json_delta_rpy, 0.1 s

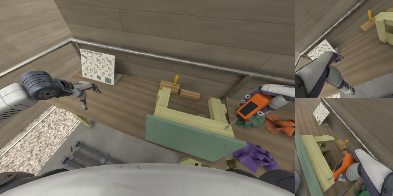R 330 -396 441, -4 16 -99, 97 26 0, 37, tips 11 17 128, 22 69 128, -2 69 134, -10 43 56, -22 41 51. L 443 292 347, 0 0 -100, -97 26 0, 96, tips 15 13 123, 21 -106 124, 4 -106 126, -12 -107 121, -28 -105 102. Base. Head 0 52. Camera 124 2 764, 62 0 -79, 0 -100 0

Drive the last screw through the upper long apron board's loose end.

{"right": {"position": {"x": -0.1, "y": 0.1, "z": -0.9}, "grip": 0.23}}
